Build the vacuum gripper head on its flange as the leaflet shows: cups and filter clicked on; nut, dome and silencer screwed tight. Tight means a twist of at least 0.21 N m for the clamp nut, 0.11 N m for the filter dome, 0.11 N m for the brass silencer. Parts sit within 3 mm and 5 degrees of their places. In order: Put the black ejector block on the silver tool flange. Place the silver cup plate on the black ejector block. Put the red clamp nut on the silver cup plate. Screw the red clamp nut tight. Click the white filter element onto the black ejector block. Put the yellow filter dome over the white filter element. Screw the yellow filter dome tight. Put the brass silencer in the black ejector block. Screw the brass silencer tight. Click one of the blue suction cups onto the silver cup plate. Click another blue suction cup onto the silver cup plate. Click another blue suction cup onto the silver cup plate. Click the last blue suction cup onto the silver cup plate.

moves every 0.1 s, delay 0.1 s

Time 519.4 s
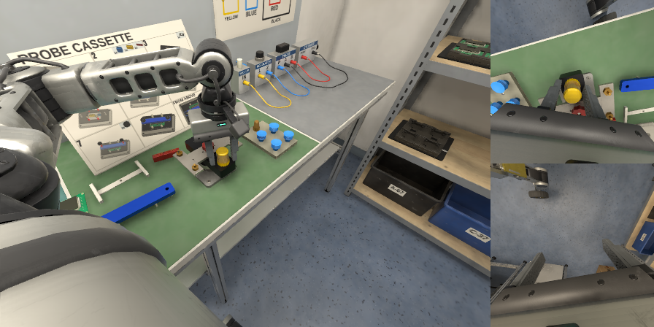C545 R621557241500600500540500592110e601490172 L489588344500600499408500462041e419542332 E536546

L500500499500444500500
L500500499500444500500e499498500
L500500500500444500500
L500500501500444500500
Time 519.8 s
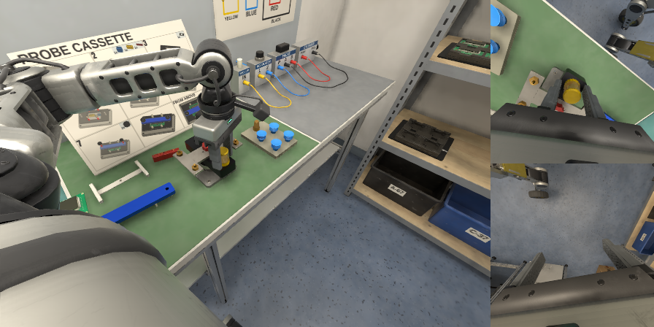C545 R621557241500600500540500592110e601489172 L489588343500600500466500406041e419542332 E536546

L500500500500444500500
L501500500500444500500
L500500500500444500500
L500501501500443500500
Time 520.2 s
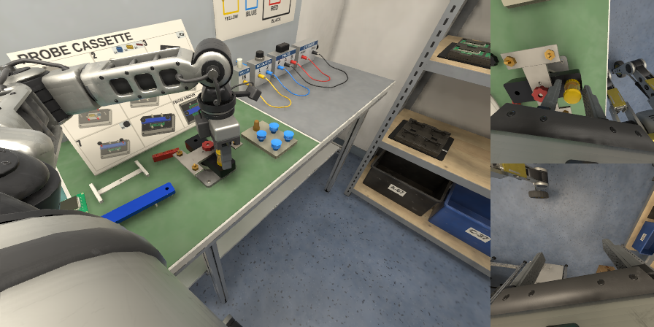C545 R621557241500600500540500592110e601490172 L489588344500600500546500411041e419542332 E536546

L500500500500443500500
L500500500500444500500
L500500500500444500500
L500500500500444500500e502497501
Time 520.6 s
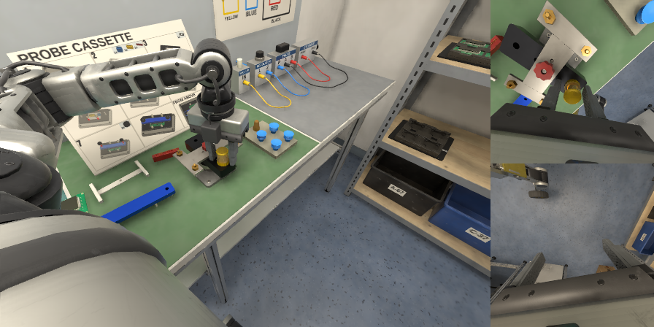C545 R621557241500600500540500592110e601490172 L489588344501600500597499475041e418543332 E536546

L501500500500444500500
L500499500500446500500
L500500499500459500500
L500500500500474500500
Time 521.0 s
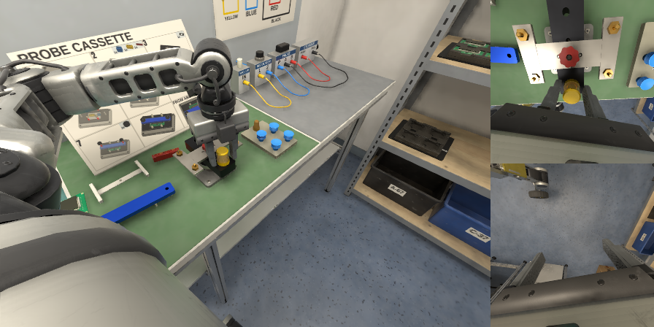C545 R621557241500600500540500592110e601490172 L489588344500600500585499552041e418542332 E536546

L500500500500487500500
hold
hold
L500500500500501500460
hold
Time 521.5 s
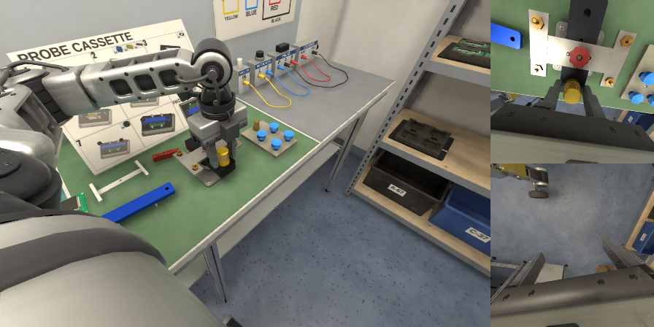C545 R621557241500600500540500592110e601489172 L489588344500600500576499566041e418543332 E536546

hold
hold
hold
hold
L500500500500508500500
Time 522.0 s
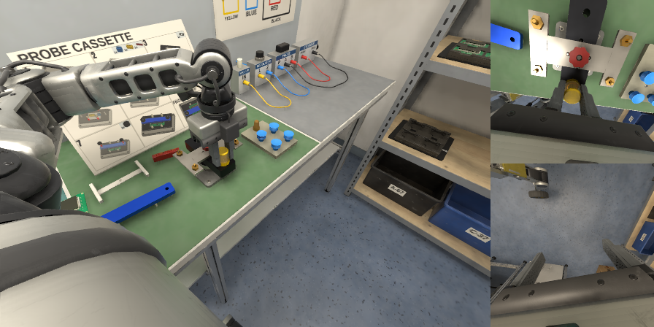C545 R621557241500600500540500592110e601489172 L489588344500600500576499565027e418543332 E536546

L500500500500518500500
L500500500500534500500
L499501500500548500500
L499501500500555500500
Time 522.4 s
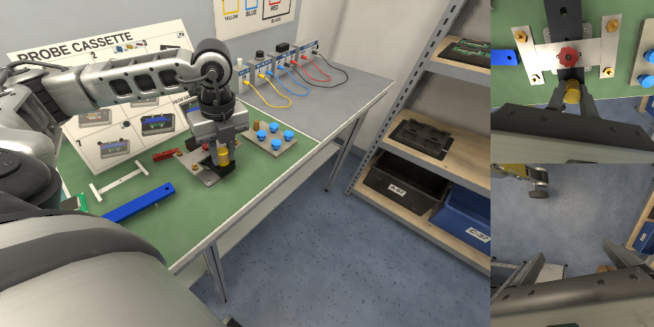C545 R621557241500600500540500592110e601489172 L489588344501600500594499533027e418542332 E536546

L499501500500556501500
L500500500500556501500
L500500500500556500500
L500500500500556500500
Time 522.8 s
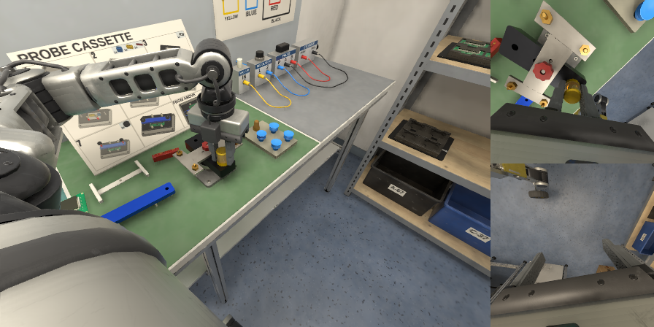C545 R621557241500600500540500592110e601489172 L489588344500600500588500453027e418542332 E536546

L500500500501556500500
L500500500501556500500
L500500500500556500500
L500500500500556500500
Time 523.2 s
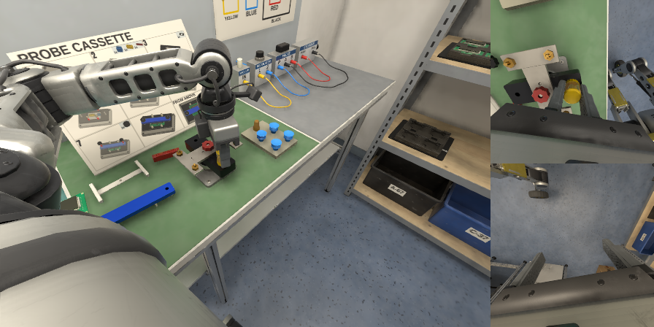C545 R621557241500600500540500592110e601490172 L489588344501600500525500403027e418542332 E536546

L500500500501556500500e498496500
L500500500501556500500
L500500500500556500500
L500499501501557500500
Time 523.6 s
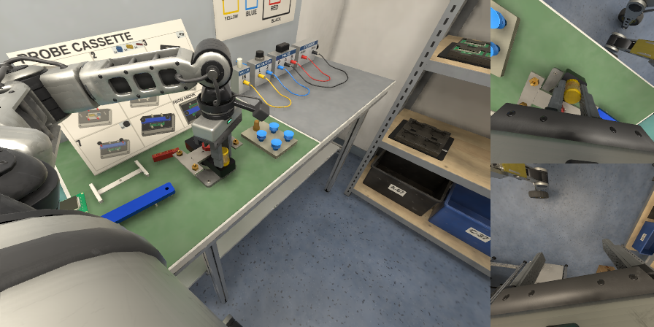C545 R621557241500600500540500592110e601489172 L489588343500600500445500416027e418541332 E536546

L500499501501554500500
L500499501500541500500
L500499500500527500500
L500499500500516500500
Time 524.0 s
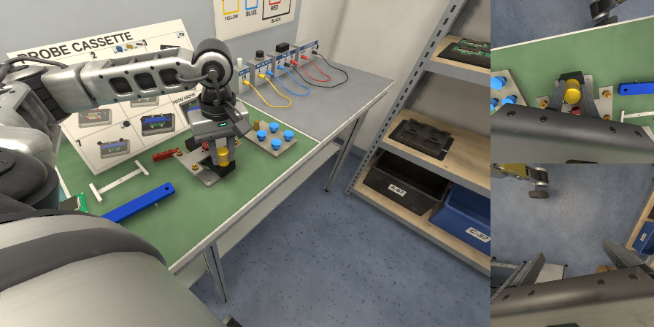C545 R621557241500600500540500592110e601489172 L489588344500600500405500470027e419541332 E536546

L500499500500511500500
L500499500500509500500
L500499500500509500500
L500499501500509500500
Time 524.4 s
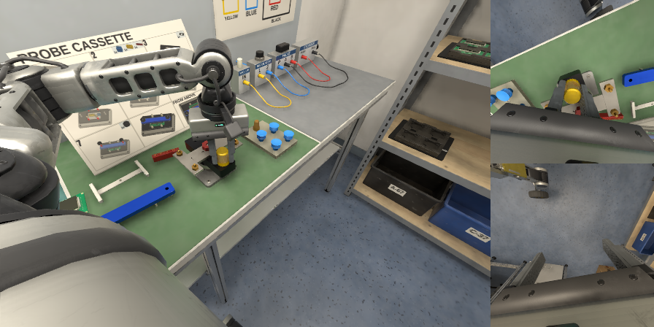C545 R621557241500600500540500592110e601489172 L489588343500600500401500486027e418541332 E536546

L500499501500509500500
L500499501500509500500
L500500501500509500500
L500500501500507500500
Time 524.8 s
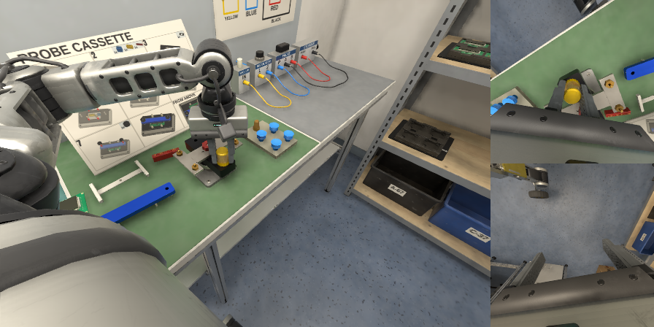C545 R621557241500600500540500592110e601489172 L489588344500600499400500499027e419541332 E536546

L500500501500504500500
L500500501500503500500
L500500501500503500500
L500500501500503500500
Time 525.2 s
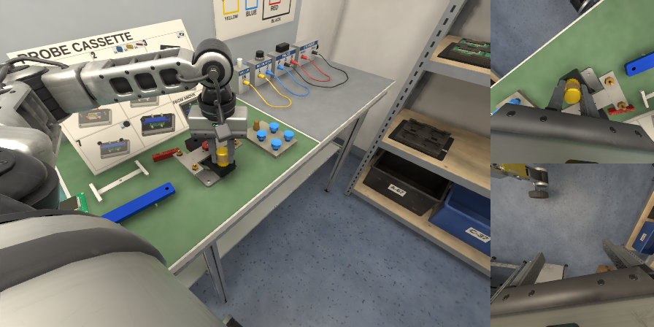C545 R621557241500600500540500592110e601489172 L489588344500600499400500505027e419541332 E536546

L500500500500503500500
L500500500500503500500
L500500500500504500500
L500500500500504500500
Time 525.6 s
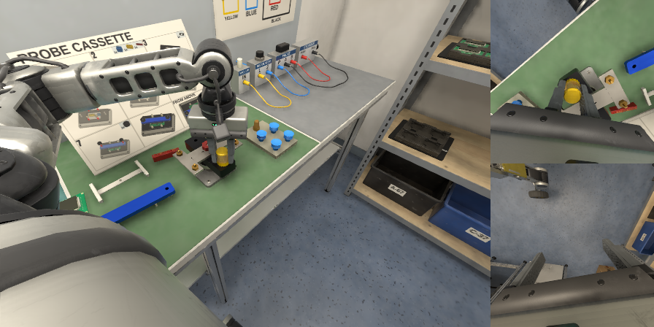C545 R621557241500600500540500592110e601489172 L489588344500600500400500509027e419541332 E536546

L500500500500503500500
L500500500500503500500
L500500500500504500500
L500500500500504500500
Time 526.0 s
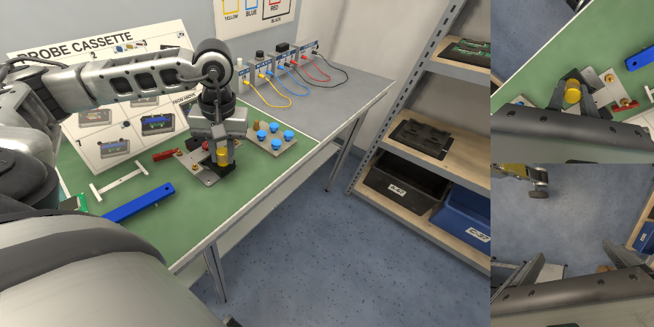C545 R621557241500600500540500592110e601489172 L489588344500600500401500514026e419541332 E536546

L500500500500504500500
hold
L500500500500503500500
L500500500500504500500
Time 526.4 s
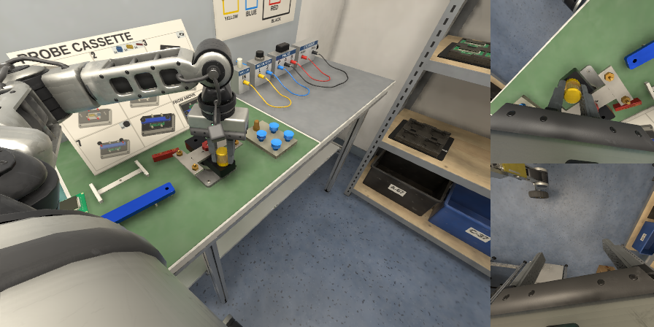C545 R621557241500600500540500592110e601489172 L489588344500600500402500517026e419541332 E536546

L500500500500504500500
L500500500500506500500
L500500500500508500500
L500500500500507500500
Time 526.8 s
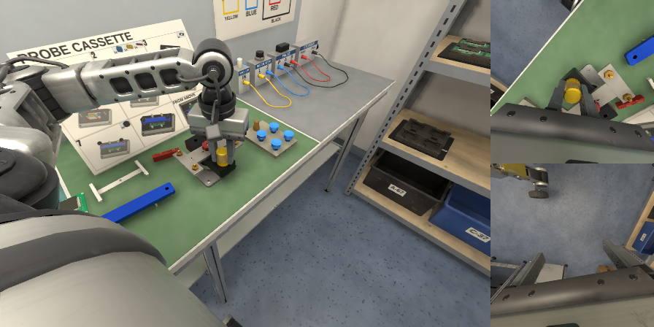C545 R621557241500600500540500592110e601489172 L489588344500600500403500524027e419541332 E536546

L500500500500498500500
hold
L500500500500498500500
hold
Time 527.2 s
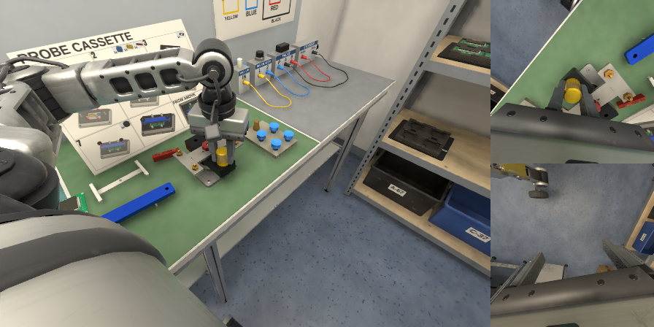C545 R621557241500600500540500592110e601489172 L489588344500600500403500524027e419541332 E536546

hold
L500500500500502500500
L500500500500503500500
L500500500500503500500
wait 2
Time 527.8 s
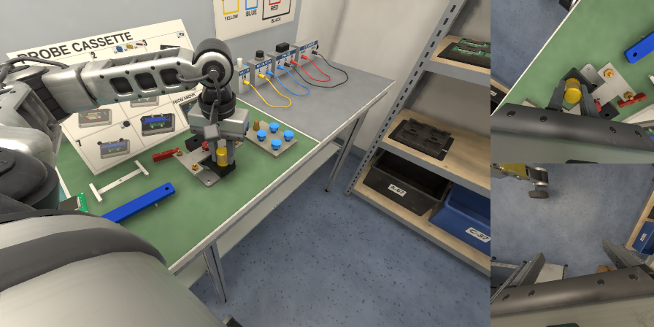C545 R621557241500600500540500592110e601489172 L489588344500600500404500527027e419541332 E536546

L500500500500501500517
hold
hold
hold
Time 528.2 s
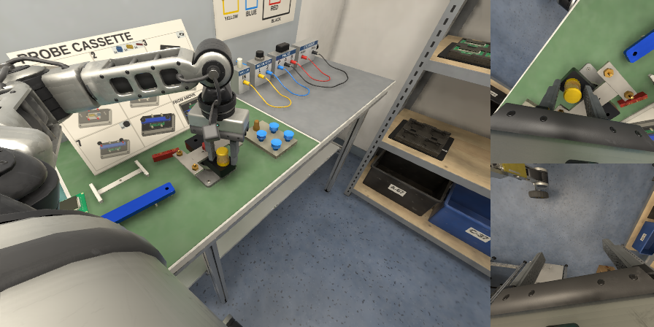C545 R621557241500600500540500592110e601489172 L489588344500600500404500528044e419541332 E536546

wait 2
L500496500
L500491500500499500500
L502483503500497500500
L504478508500494500500
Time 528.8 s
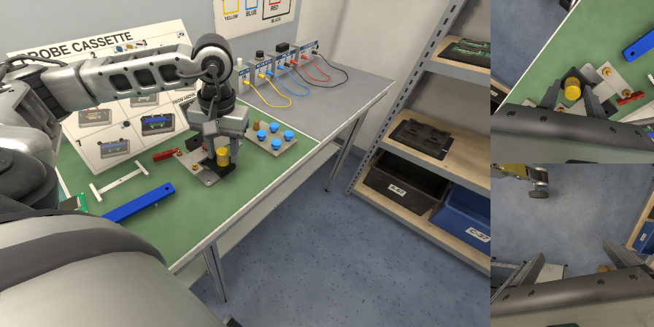C545 R621557241500600500540500592110e601489172 L489585344500600500404500527044e419541333 E536546

L510483521500485500500
L516491535500475500496
L521498548500466500500
L525501556500460500500
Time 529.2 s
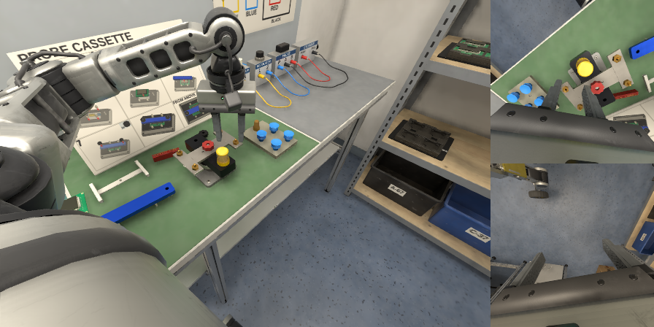C545 R621557241500600500540500592110e601489172 L495579355500600499400500500040e425541336 E536546

L527501559501457500500
L527502559501457501500
L524510555501460501500
L521520549502465500500
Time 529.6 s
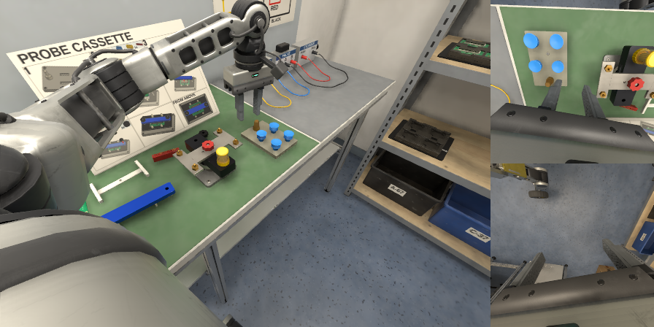C545 R621557241500600500540500592110e601489172 L506580380500600499419499441040e445543342 E536546

L514526535502475500500
L508525521502485500500
L503518510
L500510503501498500500
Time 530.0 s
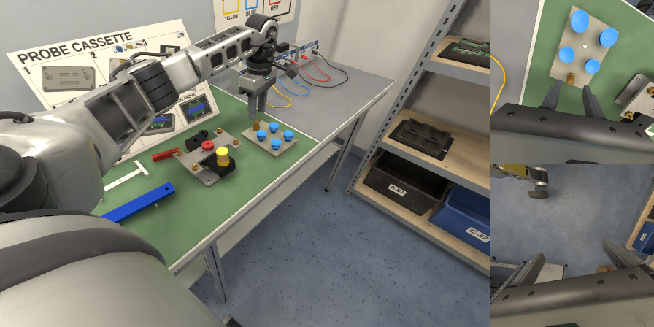C545 R621557241500600500540500592110e601489172 L512590392499600499442499418040e460544343 E536546

L499504500
hold
hold
hold
L501502500
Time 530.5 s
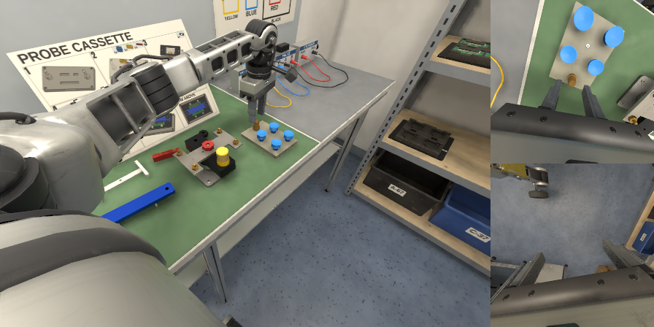C545 R621557241500600500540500592110e601489172 L512591392499600500443500418040e460545343 E536546

L501504500500500499500
L501507500
L500509500
L500510500
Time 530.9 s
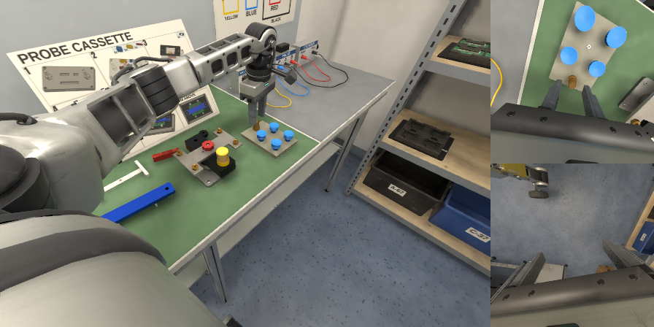C545 R621557241500600500540500592110e601489172 L512593393500600500443500418040e460545343 E536546

L500509500
L500509500
L500509500
L500509500
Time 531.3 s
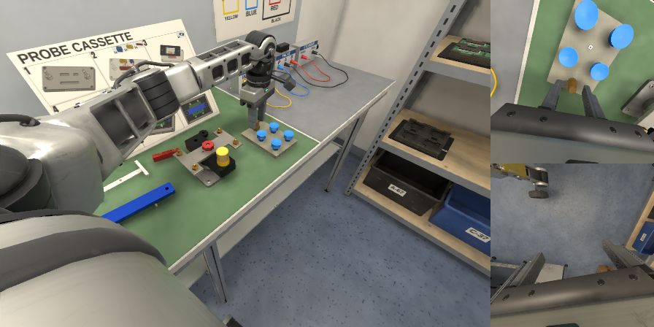C545 R621557241500600500540500592110e601489172 L512598393500600500443500418040e460547343 E536546

L500509500
L499507500
L499504500
hold
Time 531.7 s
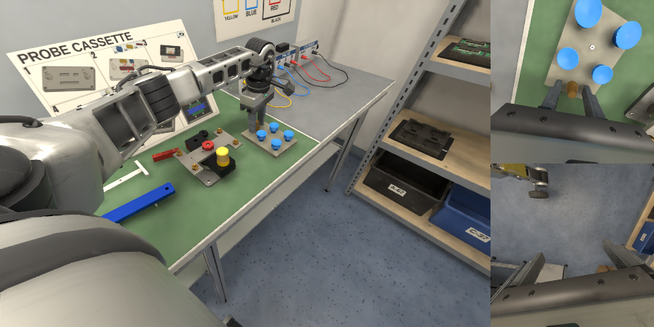C545 R621557241500600500540500592110e601489172 L512601392500600500443500418040e460548342 E536546

hold
L500500500500500500460
hold
hold
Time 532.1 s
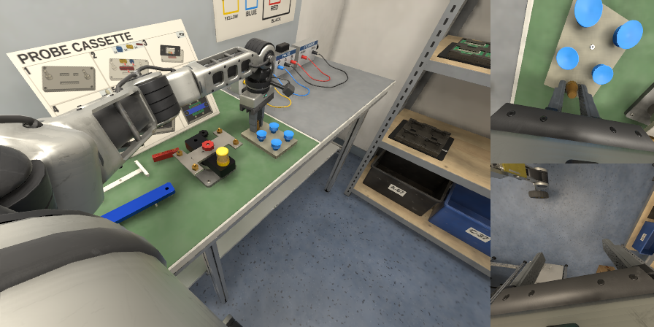C545 R621557241500600500540500592110e601489172 L512601393500600500443500418020e460548342 E536546

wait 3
L500496499
L500490499
L499477500500497500500
L497466499500492500500
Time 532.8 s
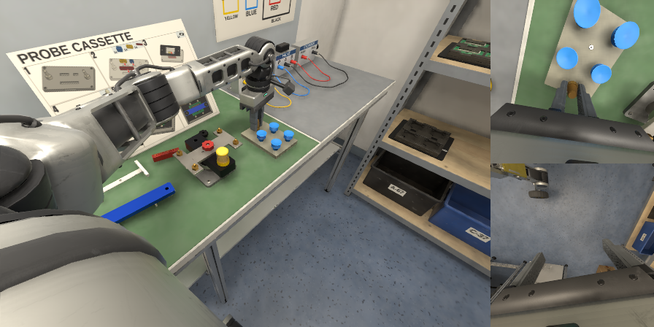C545 R621557241500600500540500592110e601489172 L512599392500600500443500418020e459548342 E536546

L493459495500482500500
L489459492500472500500
L485465489500463500500
L483474488499457500500
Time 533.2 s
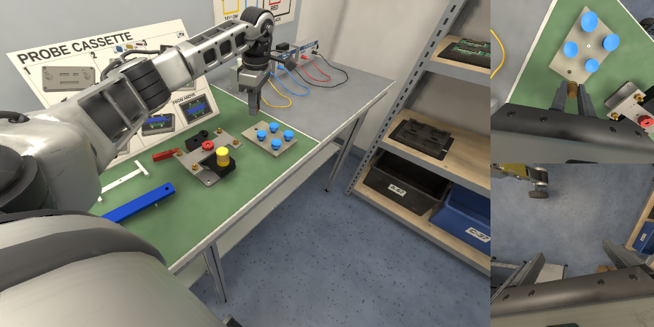C545 R621557241500600500540500592110e601489172 L509583391500600501465501406020e455542344 E536546

L483486487499455500500e478495498
L483496488499454500500e475493497
L483500488500454500500e475495496
L483500488499454500500e478500495
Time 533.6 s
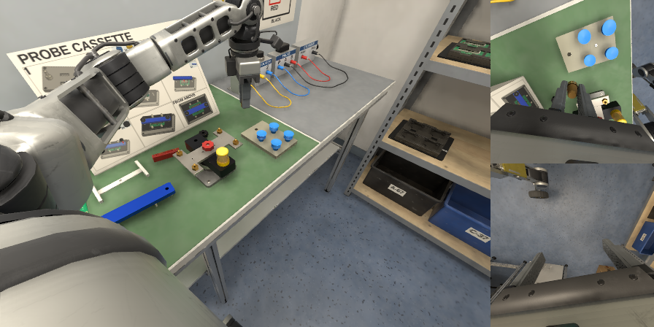C545 R621557241500600500540500592110e601490172 L501576385500600500529500404020e446540343 E536546

L483500487499455500500e480501495
L483499488500455500500
L483499488500454500500
L483499488499454500500
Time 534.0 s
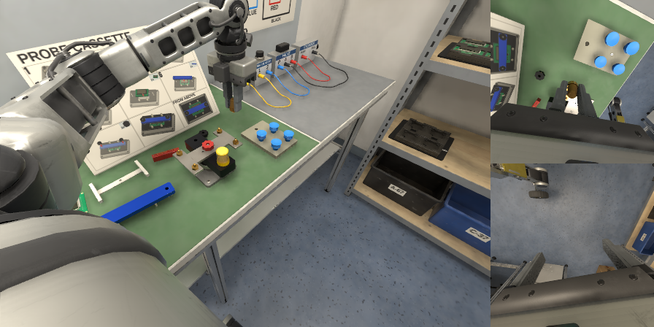C545 R621557241500600500540500592110e601489172 L494576380500600501583500444020e436540341 E536546

L483501488499455500500
L483501488500455500500
L483501488500454500500
L483499489499454500500
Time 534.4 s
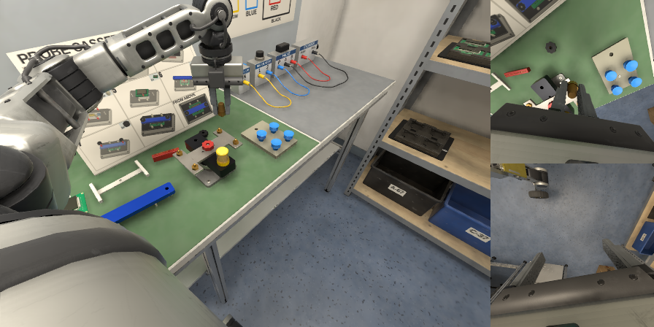C545 R621556241500600500540500592110e601489172 L486576375500600500600500508020e428540337 E536546

L483499488499454500500
L482500488500455500500
L483500487500455500500
L484500487499455500500
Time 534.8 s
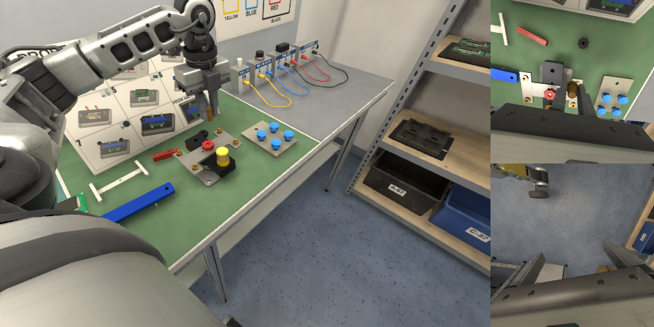C545 R621556241500600500540500592110e601489172 L479576370500600501573499569020e419539333 E536546

L484504488499457500500
L485510490500460500500
L488516492500470500500
L493519494499482500500
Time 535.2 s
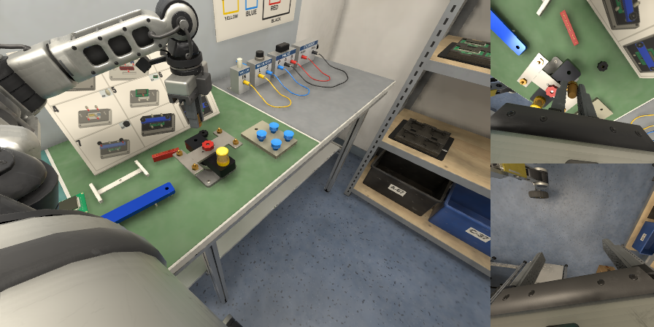C545 R621556241500600500540500592110e601489172 L472578365500600500518499598020e411536328 E536546

L497515497499491500500
L499509499
hold
L500501500
